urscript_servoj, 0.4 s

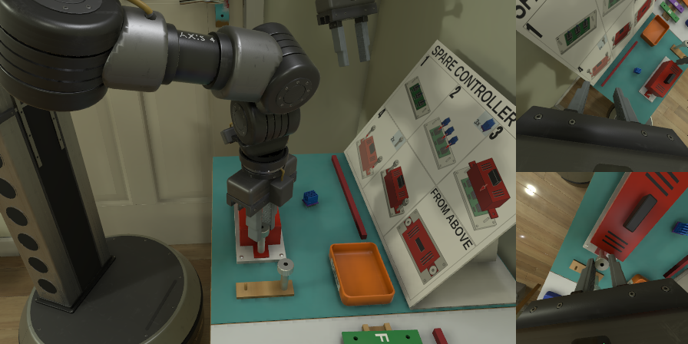R joints 64 21 -87 70 -75 -20 157, 544 -193 869, 0 0 -100, 37 93 0, 24. L joints 68 30 -67 89 -73 -24 -84, 621 154 1033, 33 -29 -90, -66 -76 1, 44. Torso joints 887. Base. Camera 683 -672 1354, -24 76 -60, 95 31 2
servoj([1.1255, 0.3678, -1.5245, 1.2229, -1.3062, -0.3438, 2.7467]) # right
rq_move(198) # right
servoj([1.1838, 0.5218, -1.1751, 1.5519, -1.2817, -0.4200, -1.4684]) # left
rq_move(154) # left
set_torso([0.887])
set_base([0.000, 0.000, 0.0000])

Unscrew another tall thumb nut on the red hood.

servoj([1.1417, 0.3665, -1.5598, 1.2220, -1.2878, -0.3204, 2.5532]) # right
rq_move(254) # right
servoj([1.1840, 0.5212, -1.1753, 1.5510, -1.2816, -0.4201, -1.4686]) # left
set_base([0.000, 0.000, -0.0002])
